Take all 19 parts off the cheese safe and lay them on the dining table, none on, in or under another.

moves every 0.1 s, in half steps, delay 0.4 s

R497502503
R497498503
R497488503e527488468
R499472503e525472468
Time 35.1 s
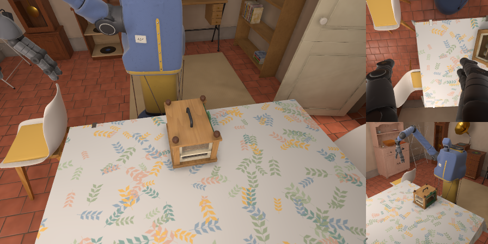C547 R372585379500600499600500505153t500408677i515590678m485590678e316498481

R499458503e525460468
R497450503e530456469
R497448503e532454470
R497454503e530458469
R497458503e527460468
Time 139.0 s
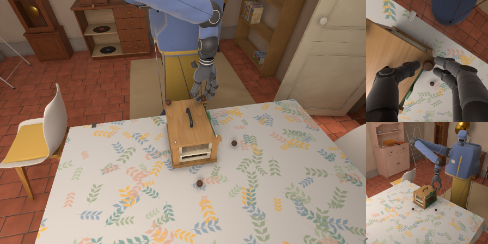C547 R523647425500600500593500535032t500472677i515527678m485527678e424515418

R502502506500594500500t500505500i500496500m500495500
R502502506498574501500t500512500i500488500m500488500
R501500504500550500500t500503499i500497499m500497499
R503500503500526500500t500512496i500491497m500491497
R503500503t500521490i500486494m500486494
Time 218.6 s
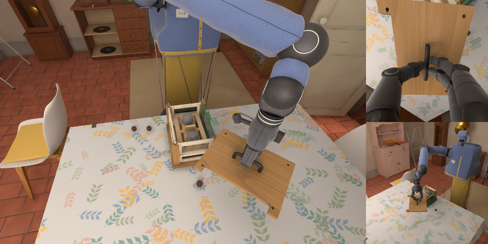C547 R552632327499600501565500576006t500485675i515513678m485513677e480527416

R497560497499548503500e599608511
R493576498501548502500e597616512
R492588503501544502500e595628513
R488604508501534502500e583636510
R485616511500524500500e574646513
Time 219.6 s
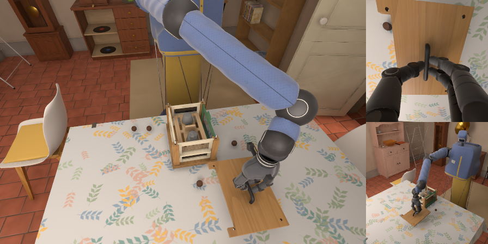C547 R558669320499600502599500516006t500485675i515513678m485513677e496556415

R479540518e557590525
R479528518t500524488i500479490e555580526
Re553572525
hold
hold
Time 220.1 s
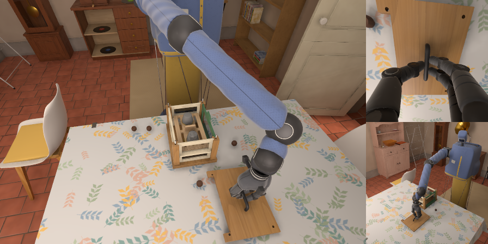C547 R558684320499600501599501516006t500484675i515513678m485512677e499566416

R474514517t500519491i500484493m500484493
Rt500507498i500494498m500494498
Rt500499500i500501500m500501500
Rt500498500i500502500m500502500
Rt500497499i500503499m500503499
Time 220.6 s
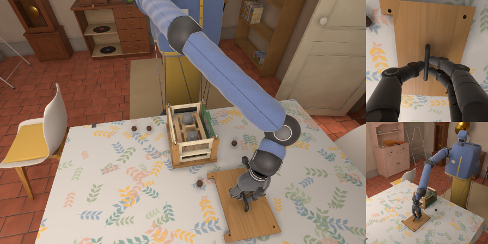C547 R558684320500600501599500516006t500484675i515513678m485512677e498566415

R476514516t500496499i500504499m500504499
Rt500490500i500512500m500512500
Rt500493501i500510501m500510501
Rt500495501
hold
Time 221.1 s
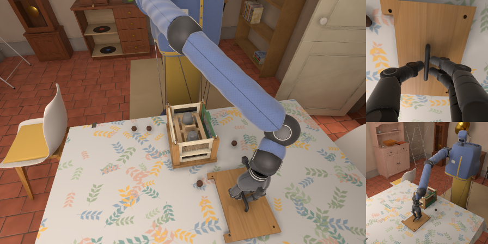C547 R558684320499600501599501516016t500479675i515518677m485517677e498566416

Ri500501500
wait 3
R477490518
R477466520t500503500i500495500m500496500
R473450528t500504500e523516507
R471450539503500501500t500502500i500498500m500498500
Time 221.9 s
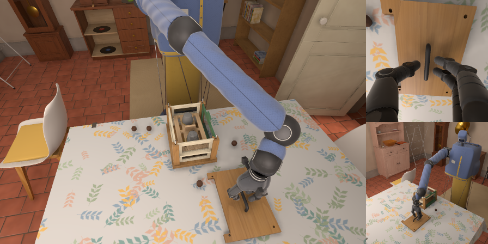C547 R558684320499600501599501516031t500473676i515526678m485526678e499566416

R466450551503500501500i500498500m500499500
R470456575t500505499i500495499m500496499
R470454586505498503500t500501500i500499500m500499500
R472450592t500506499i500495499m500495499
R468444589503498501500t500499501i500502501m500501501e457474497
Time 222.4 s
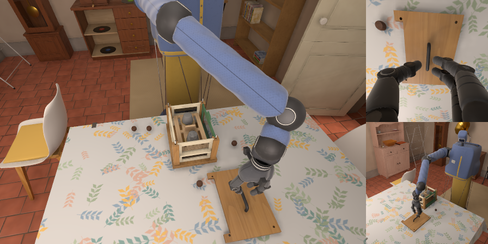C547 R556667322501600498599500515025t500476676i515523678m485523678e485550412

R465444590e456472500
R465446592e458478501
R465448592i500501500m500501500e461482503
R465450592504500501500e461486503
R464452594e467472509
